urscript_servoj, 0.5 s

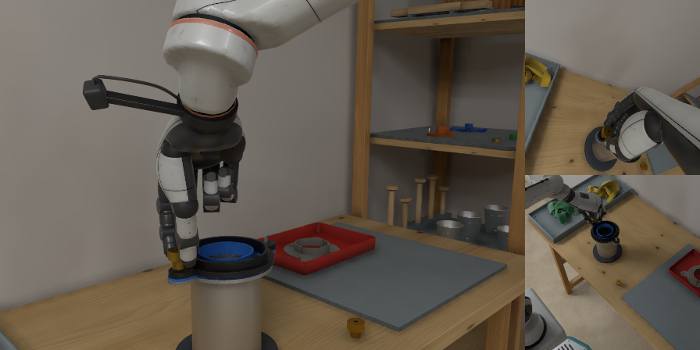R joints -35 8 108 -61 61 70, 588 226 189, 4 -1 -100, 89 -45 4, 12, tips 17 50 176, 36 87 179, 9 78 176, -15 61 79, -31 59 72. Torso joints 505. Base. Camera 27 574 404, 74 -64 -18, -65 -76 0
servoj([-0.6030, 0.1402, 1.8875, -1.0602, 1.0580, 1.2243])
rq_move(233)
set_thumb([0.017, 0.050, 0.176])
set_index([0.036, 0.087, 0.179])
set_middle([0.009, 0.078, 0.176])
set_ring([-0.015, 0.061, 0.079])
set_little([-0.031, 0.059, 0.072])
set_torso([0.505])
set_base([0.000, 0.000, 0.0000])

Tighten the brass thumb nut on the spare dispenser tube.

servoj([-0.6480, 0.5015, 1.3921, -1.2368, 1.9524, 1.4954])
rq_move(255)
set_thumb([0.026, 0.076, 0.167])
set_index([0.031, 0.068, 0.172])
set_middle([0.009, 0.071, 0.173])
set_ring([-0.014, 0.061, 0.079])
set_base([0.000, 0.000, -0.0002])
